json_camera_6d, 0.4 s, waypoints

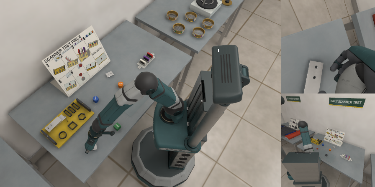R -287 285 1289, -20 8 98, -46 87 -17, 31, tips 16 15 107, 16 79 108, 6 44 74. Base. Camera 1301, 5 -53 -85
{"arm": {"position": [-0.287, 0.285, 1.289], "rotation": [0.866, 0.481, 0.135, -0.458, 0.873, -0.168], "gripper": 0.031, "thumb": [0.016, 0.015, 0.107], "index": [0.016, 0.079, 0.108], "middle": [0.006, 0.044, 0.074]}, "base": [0.000, 0.000, 0.000]}

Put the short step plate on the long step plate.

{"arm": {"position": [-0.287, 0.291, 1.298], "rotation": [0.649, 0.752, -0.114, -0.748, 0.604, -0.275], "gripper": 0.031, "thumb": [0.017, 0.015, 0.107], "index": [0.016, 0.079, 0.108], "middle": [0.006, 0.044, 0.074]}, "base": [0.000, 0.000, 0.000]}
